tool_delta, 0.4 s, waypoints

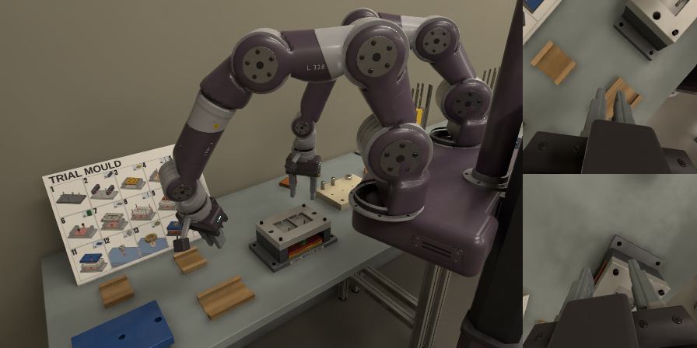R 102 526 921, 0 100 1, 95 1 -33, 51. L -131 495 664, 18 91 37, 90 0 -44, 14. Base. Camera 644, -2 44 90, 100 5 0

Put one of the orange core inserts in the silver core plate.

R601457507504505445517 L500500500 B500500500
